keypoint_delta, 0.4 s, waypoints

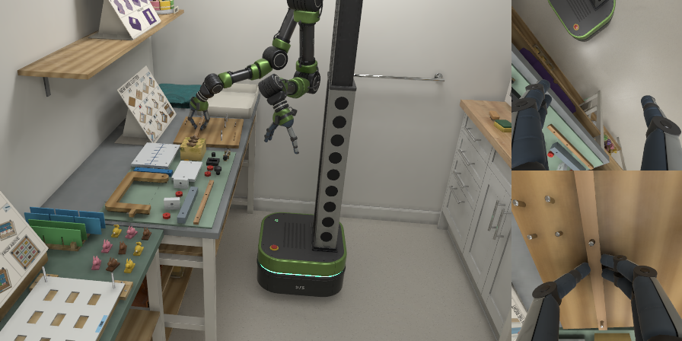R -256 911 2228, -2 100 -1, 100 2 -5, 13, tips 0 -17 145, 12 13 146, -12 13 146. L 126 782 1749, 1 100 6, 73 4 -69, 126, tips 0 75 145, 12 -74 147, -12 -74 147. Base. Camera 949, 1 46 89, 100 -3 0

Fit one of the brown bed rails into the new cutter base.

R500501500492499500508499499t500495501i500505500m500505500 L500500500 B500500500
